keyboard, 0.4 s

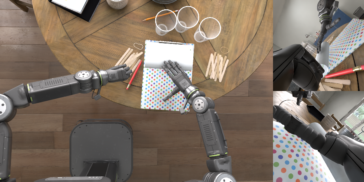R 197 966 60, -18 95 25, -56 -31 77, 81, tips 104 9 31, 23 120 81, 4 128 85, -15 122 82, -33 104 71. L -4 926 80, 46 85 27, -87 49 -6, 0, tips 18 -37 67, 15 -41 104, 5 -37 62, -8 -34 55, -19 -33 50. Camera 988, 4 100 0, 100 -4 0

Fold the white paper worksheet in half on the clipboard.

R> d1 f16 w6 k1 l1 L> d43 f4 w16
